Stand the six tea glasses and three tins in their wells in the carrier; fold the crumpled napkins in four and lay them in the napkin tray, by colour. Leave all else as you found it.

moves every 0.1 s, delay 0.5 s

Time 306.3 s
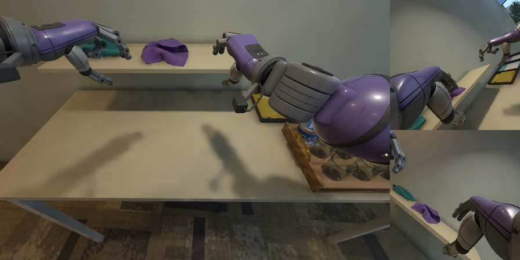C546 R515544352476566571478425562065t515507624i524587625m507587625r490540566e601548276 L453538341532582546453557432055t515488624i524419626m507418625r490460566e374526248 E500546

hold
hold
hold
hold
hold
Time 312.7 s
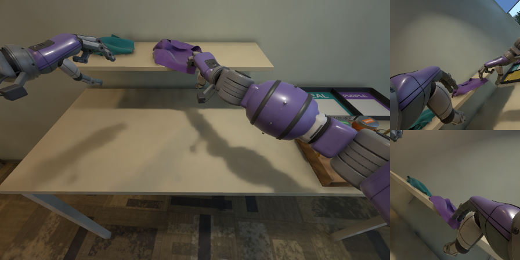C546 R497566385470569566471428563059t515509624i523583626m506585626r490540566e576559290 L437546355539573555458568440055t515488624i524419626m507418625r490460566e375531248 E500546

R497499505511500505500t500500501i500498500m500498500r500500501
R498500504510500505500t500503500i500498500m500498500
R498499504508500504500t500507500i500496500m500496500r500500498
R499500503506500503500t500501500i500499500m501500500r500499500
R499499502504501502500t501508498i500495499m500496499r500500499
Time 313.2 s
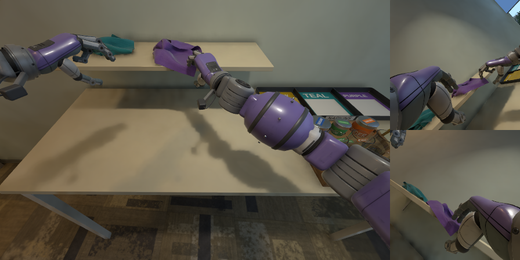C546 R497564385466558574475419553049t515516624i523579625m506580625r490540565e574567287 L437546355539573555458568440055t515488624i524419626m507418625r490460566e375531248 E500546

R500498500502501501500t500501500i500498500m500498500r500500501
R500496499t500502500i500496500m500496500
R500496498t499501501i500497501m500497501r500500501
R500497499i500496501m500496501
Rt500503500i500496500m500496500
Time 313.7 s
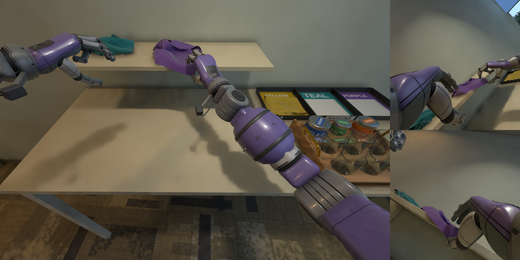C546 R495563388462543582482410539038t515522624i523575625m506576625r490540565e563580281 L437546355539573555458568440055t515488624i524419626m507418625r490460566e375531248 E500546

R500499500t500504500i500494500m500495500
Ri500494500m500495500
Rt500503500i500494500m500495500
Rt500504500i500494500m500495500
Ri500494500m500495500
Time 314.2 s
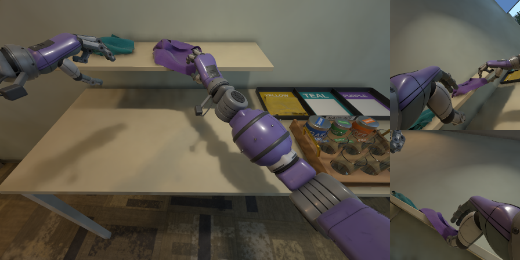C546 R495561388462541583483409537030t515525624i523570626m506571625r490540566e562581281 L437546355539573555458568440055t515488624i524419626m507418625r490460566e375531248 E500546

Rt500504500i500494500m500495500
Rt500504500i500493499m500495500
Rt500504500i500493499m500495500
Rt500504500i500494500m500495500
Rt500504500i500496500m500495500
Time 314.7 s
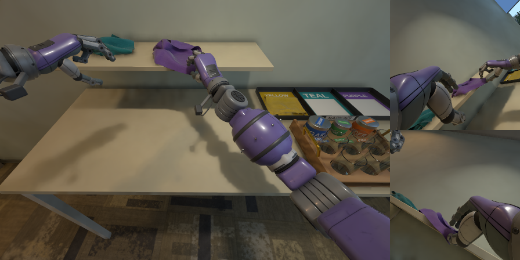C546 R495561388462541583483409537015t515531624i524560626m506563625r490540566e562581281 L437546355539573555458568440055t515488624i524419626m507418625r490460566e375531248 E500546

Rt500501500i500498500m500499500
R500500499501500500500t500499500i500507500m500503500
R501501497502500501500t500501500i500507501m500501500
R501501495502500501500t500496500i500507499m500505500
R501501495503500501500t500493500i500509500m500507500
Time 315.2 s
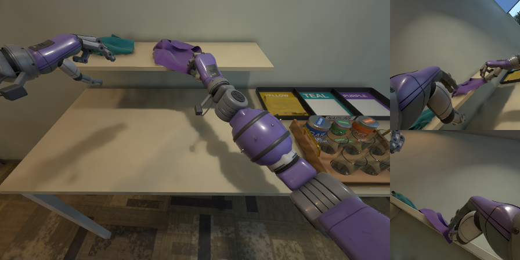C546 R495561388462541583483409537002t515536624i524551625m506556626r490540566e562581281 L437546355539573555458568440055t515488624i524419626m507418625r490460566e375531248 E500546

R502501495503500502500t500498500i500503500m500502500
R502502495503500502500t500497500i500505500m500503500
R502501494503500501500t500493500i500507500m500507500
R502501494503500501500t500494500i500506500m500506500
R501501496505500503500t500497500i500503500
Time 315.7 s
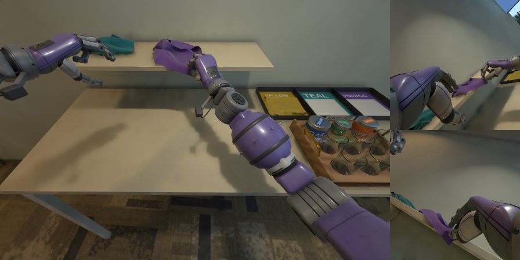C546 R496561386462539584484408535004t515537624i524556626m506556626r490540566e561583279 L437546355539573555458568440055t515488624i524419626m507418625r490460566e375531248 E500546

R500502498509500504500t500498500i500502500m500502500
R500505499510500504500t500495500i500505500m500505500
R500506499510500505500t500494500i500507500m500507500
R500504501509500504500i500504500m500504500
R499502504505500503500t500492500i500507500m500507500
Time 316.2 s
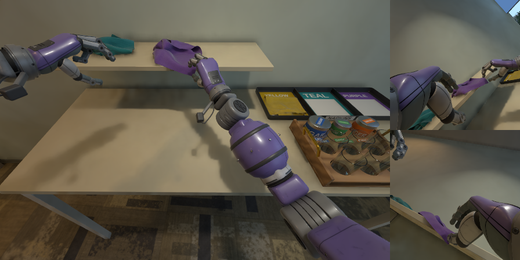C546 R497562383461532586487405529023t515528624i524566625m506566626r490540566e553590272 L437546355539573555457568440055t515488624i524419626m507418625r490460566e375531248 E500546

R499500505502501501500t500489500i500510500m500510500
R498500505501501501500t500491500 L500500500
R498500505e499497506
R498499506500500500500i500501500
R499500506
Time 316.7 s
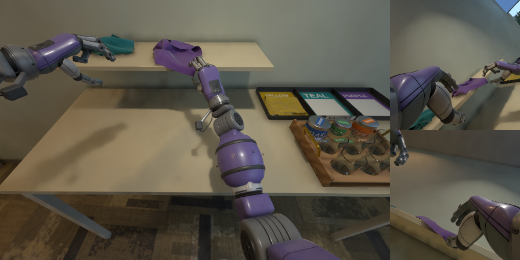C546 R497563383458515590493401513035t515522624i524572625m506572626r490540566e533593267 L437546355539573555458568440055t515488624i524419626m507418625r490460566e375531248 E500546

R498499506
R498500505
R498499505
R498500505e502496506
R498499505t500504500i500497500m500496500e503497505
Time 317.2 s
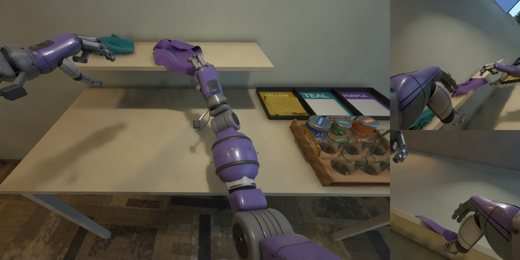C546 R496563386459512590495401511055t515512624i524582625m506582626r490540566e530591269 L437546355539574555458568440055t515488624i524419626m507418625r490460566e375531248 E500546

R499498502t500505500i500498500m500498500e503499503
R500495499t501515498i499493499m500493498r500500498
R500494498t500504500i500496500m500496500r500500501
R500495497t500503500i500495500m500495500r500500501
R501495497i500499500m500500501r500500501
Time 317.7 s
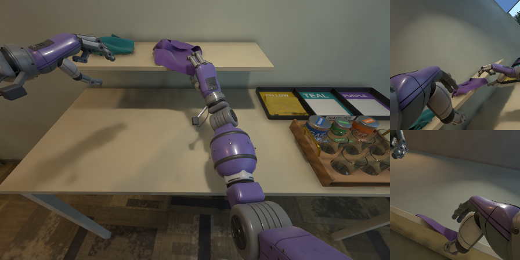C546 R495562389459512590495401511055t515512624i524582625m506582626r490540566e530589272 L437546355539573555458568440055t515488624i524419626m507418625r490460566e375531248 E500546

R501496497t500509499i500496500m500496499r500500498e507503499
R500498497t500502500i500496500m500496500r500501500e508503499
R500499498t500507499i500495500m500495499r500500499
R500499499t500498500i500499500m500499500r500500501
Rt500504500i500498500m500498500
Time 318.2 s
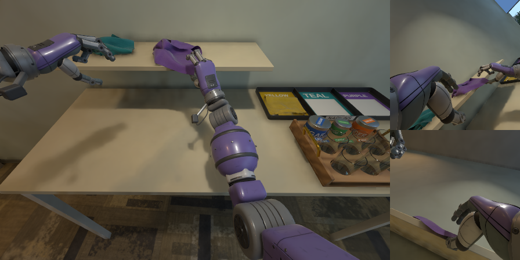C546 R495560389459512590495401511039t515521624i524575625m506575625r490540566e531589272 L437546355539573555458568440055t515488624i524419626m507418625r490460566e375531248 E500546

Rt500496501i500501500m500500501
hold
Ri500501500
hold
R500503501
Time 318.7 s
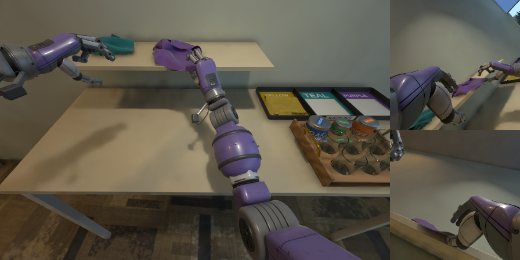C546 R495559387459512590495401511029t515526623i523570625m506570625r490540566e534590272 L437546355539573555458568440055t515488624i524419626m507418625r490460566e375531248 E500546

R499507502t500502500i500499500m500498500
R499506502t500505500i500496500m500494500
hold
Rt500505500i500496500m500494500
Rt500504500i500496500m500494500
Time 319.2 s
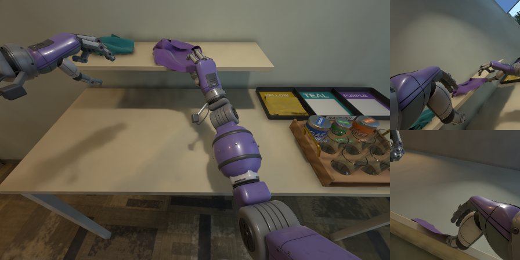C546 R495559388459512590495401511032t515523624i523571625m506570626r490540566e533590272 L437546355539573555458568440055t515488624i524419626m507418625r490460566e375531248 E500546

Rt500504500i500496500m500494500
Rt500504500i500496500m500494500
Rt499504500i500496500m500494500
Rt499504500i500496500m500494499
Rt500504500i500495500m500494499
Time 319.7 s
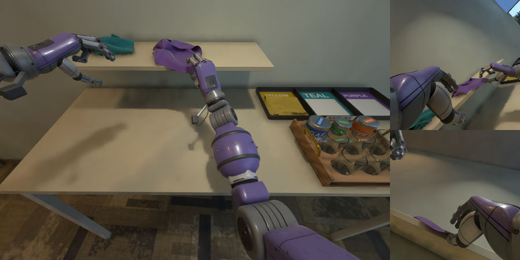C546 R495561388459512590495401511020t515529624i523566625m506563626r490540566e533589272 L437546355539573555458568440055t515488624i524419626m507418625r490460566e375531248 E500546

Rt500505500i500495500m500495500
Rt500505500i500495500m500495500
Rt500505500i500495500m500496500
Rt500506500i500495500
Rt500508499i500494499
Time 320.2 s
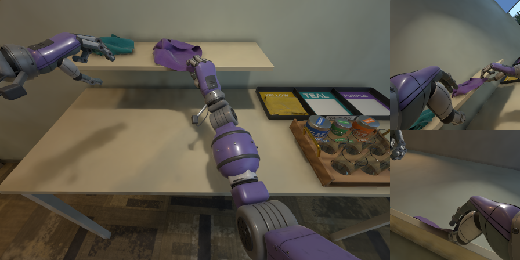C546 R495561388459512590495401511005t515536624i524559625m506552625r490540566e533589272 L437546355539573555458568440055t515488624i524419626m507418625r490460566e375531248 E500546

Rt500504499i500493499
Rt501514495i498494498m499492496r500500499
Rt502526490i496490496m498487493r500500497
R503497500499498499500t504536483i495486493m497482489e513500503
R507492501496497499500t504537482i496485493r500500497e528499507
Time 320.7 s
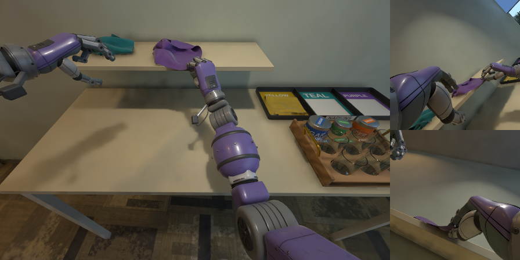C546 R495561388459512590495401511000t515537626i524553626m507551627r490540566e533589272 L437546355539573555458568440055t515488624i524419626m507418625r490460566e375531248 E500546

R512486502493495498500r500500497
R515481502491493497500i499484493
R517480501490492496500r500500497
R518482501490491496500m497482489
R521483501490492497500r500501497
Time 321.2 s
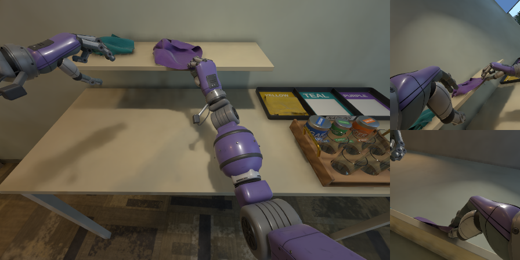C546 R495560388457514589494401512000t515538626i521551625m508550627r490540563e535590273 L437546355539573555458568440055t515488624i524419626m507418625r490460566e375531248 E500546

R523484501491493498500
R524484501492494498500r500501498
R524486501492494498500r500501498
R524487501492494498500r500501499
R524488501493494498500r500501499
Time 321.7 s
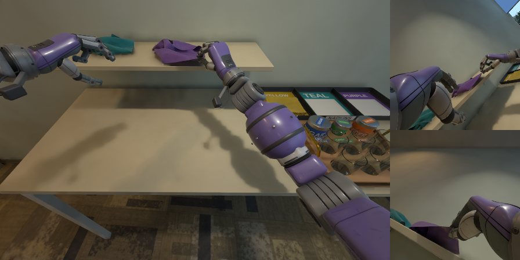C546 R503551389447531579485405528000t515538626i519550625m506549626r490540559e565579281 L437546355539573555458568440055t515488624i524419626m507418625r490460566e375531248 E500546

R524487501493494498500
R523487501492494498500
R522488500493495498500
R519490500494496499500
R515492500495496499500
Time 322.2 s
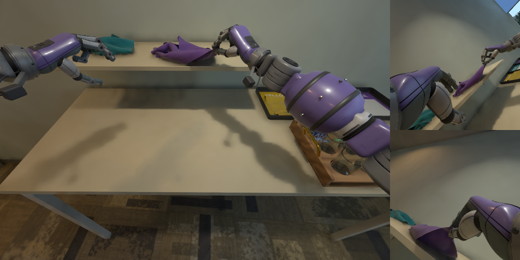C546 R516544389440544567479411540000t515538626i519550625m506547625r490542556e587557285 L437546355539573555458568440055t515488624i524419626m507418625r490460566e375531248 E500546

R512493500496497499500
R507496500498498499500
R503498500499499499500
hold
hold
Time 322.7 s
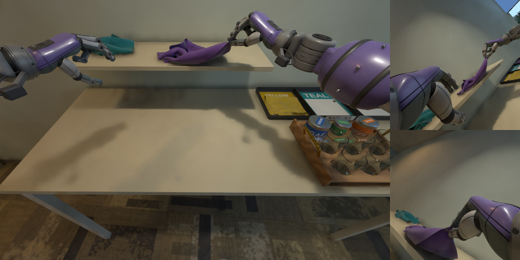C546 R528538388436553555473417548000t515538626i519550625m506546625r490543556e596538285 L437546355539573555458568440055t515488624i524419626m507418625r490460566e375531248 E500546

hold
hold
R498494498499502499500 L502502497501500499500
R496486496498504499500 L505504494501501499500
R494478493497506498500 L507505492502501498500
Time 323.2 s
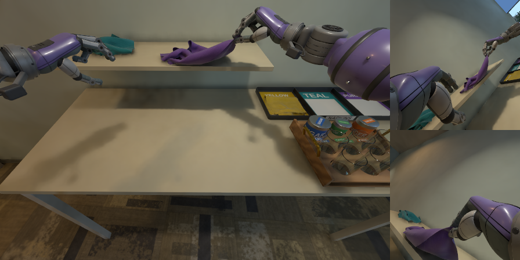C546 R530537388435556552470419550000t515538626i519550625m506546625r490543556e597533284 L437546355539573555458568440055t515488624i524419626m507418625r490460566e375531248 E500546

R492474491496507497500 L509506491502502498500
R492471490495507497500 L510508489502502498500
R492471490495507497500 L511509488502502498500
R491470489495508496500 L513510486503502498500
R491472487495509496500 L514511486503503497500
R492473484494509496500 L514511485503503497500
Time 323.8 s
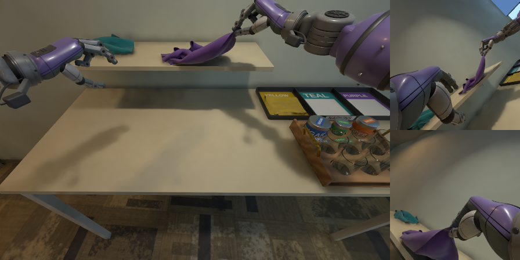C546 R528528386441560555472422556000t515538626i519550625m506546625r490543556e599522282 L439548352542571557458570443055t515488624i524419626m507418625r490460566e374532246 E500546

R493475482494509496500 L514511486503503497500
R495479482496508497500e485459479 L512509488503502498500
R496486484497507498500e499486487 L509508490502502498500
R496490484497507498500e506499492 L510507491502502498500
R496492478496507498500e509502492 L511508490502502498500
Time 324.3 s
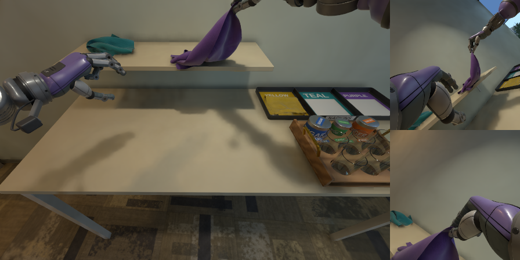C546 R524514379453568556477429567000t515538626i519550625m506546625r490543556e594492275 L447553344547566558459575448055t515488624i524419626m507418625r490460566e374538242 E500546

R495491472496508498500e510502491 L511508488503502498500
R495493470496508498500e510503492 L511509487503502498500
R496495470496508498500e508503494 L510509488502502498500
R496496470496508498500e506502495 L510508491502502498500
R496496471496508499500e504502497 L509507492502502498500
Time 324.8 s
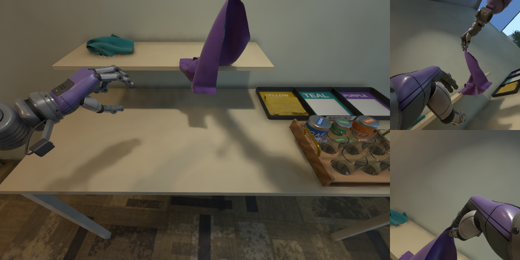C546 R522506369464573558485435574000t515539625i519550625m506546624r490543556e593482267 L453557338552561559460579453055t515488624i524419626m507418625r490460566e375547239 E500546

R497496474496507499500e502501499 L507506492
R497496478497506499500e500500500 L506505492501501499500
R497497483498505499500e499499501 L506504494502501499500
R498499487498504499500e498499501 L505504495501501499500
R499499492e499499500
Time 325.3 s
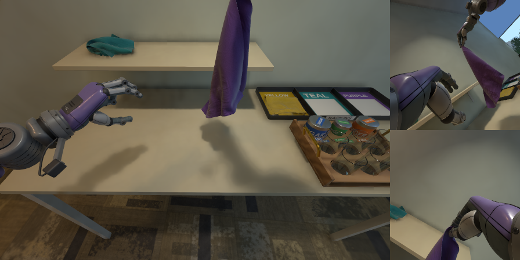C546 R520503354475578557494440580000t515539625i519550625m506546624r490543556e597484264 L458561333556557560462582458055t515488624i524419626m507418625r490460566e377556236 E500546

L501501499
hold
hold
hold
hold
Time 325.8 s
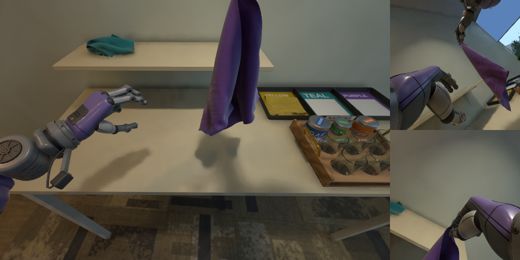C546 R519502344481581556501443582000t515539625i519550625m506545624r490543556e597484264 L461564329558555560462584461055t515488624i524419626m507418625r490460566e380562233 E500546

hold
hold
hold
hold
hold
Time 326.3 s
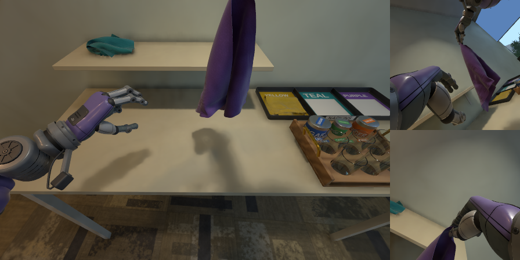C546 R519502343481581556501443582000t515539625i519550625m506545624r490543556e597484264 L461564329558555560462584461055t515488624i524419626m507418625r490460566e380563233 E500546

hold
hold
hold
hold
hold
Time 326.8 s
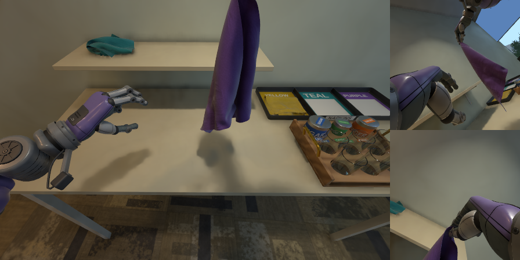C546 R519502343481581556501443582000t515539625i519550625m506545624r490543556e597484264 L461564329558555560462584461055t515488624i524419626m507418625r490460566e380563233 E500546

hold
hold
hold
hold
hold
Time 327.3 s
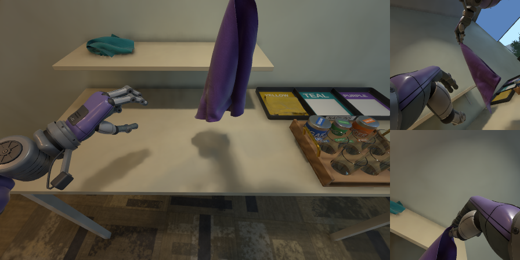C546 R519502343481581556501443582000t515539625i519550625m506545624r490543556e597484264 L461564329558555560462584461055t515488624i524419626m507418625r490460566e380563233 E500546

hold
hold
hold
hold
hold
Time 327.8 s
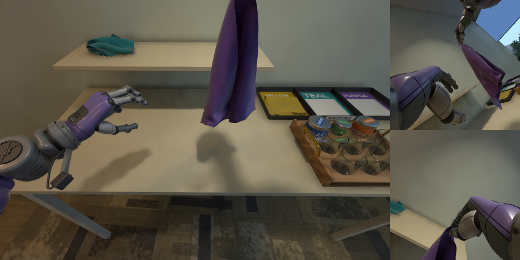C546 R519502343481581556501443582000t515539625i519550625m506545624r490543556e597484264 L461564329558555560462584461055t515488624i524419626m507418625r490460566e380563233 E500546

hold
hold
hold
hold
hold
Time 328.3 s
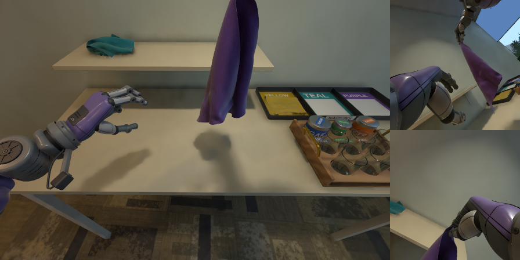C546 R519502343481581556501443582000t515539625i519550625m506545624r490543556e597484264 L461564329558555560462584461055t515488624i524419626m507418625r490460566e380563233 E500546

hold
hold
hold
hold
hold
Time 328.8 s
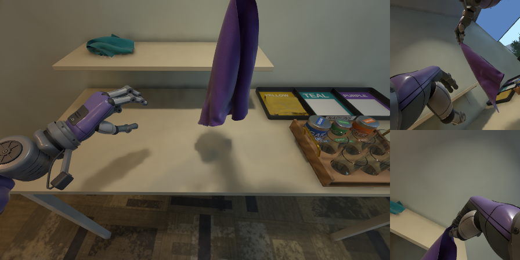C546 R519502343481581556501443582000t515539625i519550625m506545624r490543556e597484264 L461564329558555560462584461055t515488624i524419626m507418625r490460566e380563233 E500546

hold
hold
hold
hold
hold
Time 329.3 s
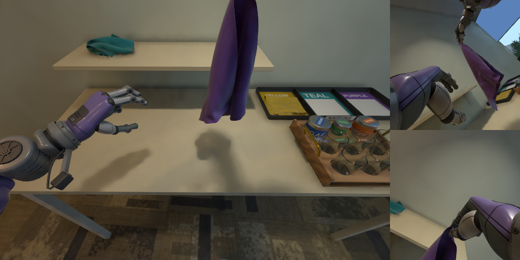C546 R519502343481581556501443582000t515539625i519550625m506545624r490543556e597484264 L461564329558555560462584461055t515488624i524419626m507418625r490460566e380563233 E500546

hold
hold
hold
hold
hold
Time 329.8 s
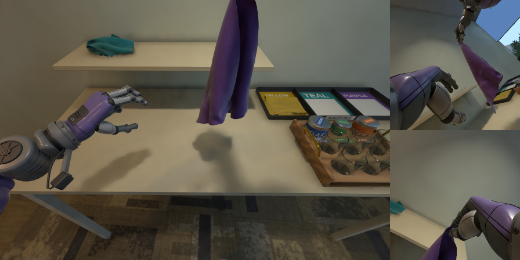C546 R519502343481581556501443582000t515539625i519550625m506545624r490543556e597484264 L461564329558555560462584461055t515488624i524419626m507418625r490460566e380563233 E500546

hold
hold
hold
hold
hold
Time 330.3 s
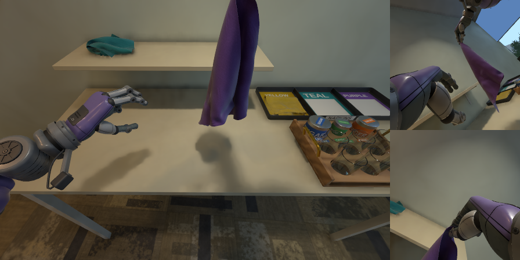C546 R519502343481581556501443582000t515539625i519550625m506545624r490543556e597484264 L461564329558555560462584461055t515488624i524419626m507418625r490460566e380563233 E500546

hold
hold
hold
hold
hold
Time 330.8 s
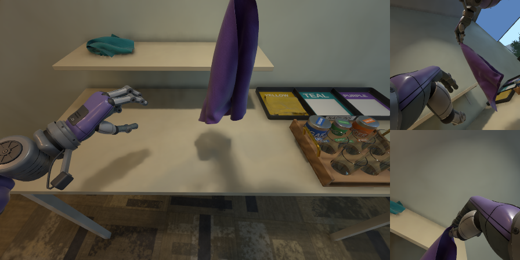C546 R519502343481581556501443582000t515539625i519550625m506545624r490543556e597484264 L461564329558555560462584461055t515488624i524419626m507418625r490460566e380563233 E500546

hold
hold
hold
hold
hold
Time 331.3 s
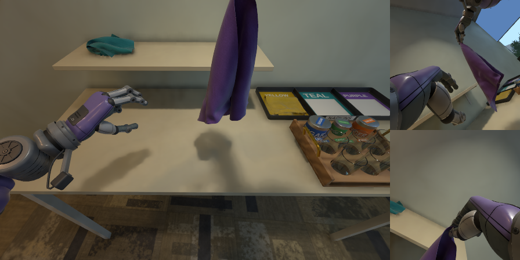C546 R519502343481581556501443582000t515539625i519550625m506545624r490543556e597484264 L461564329558555560462584461055t515488624i524419626m507418625r490460566e380563233 E500546

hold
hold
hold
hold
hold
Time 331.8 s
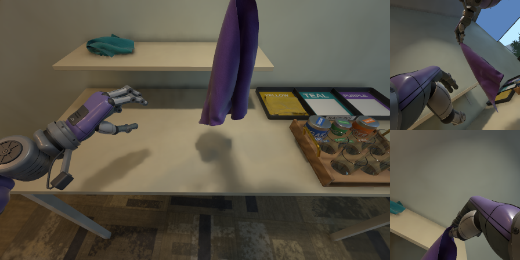C546 R519502343481581556501443582000t515539625i519550625m506545624r490543556e597484264 L461564329558555560462584461055t515488624i524419626m507418625r490460566e380563233 E500546

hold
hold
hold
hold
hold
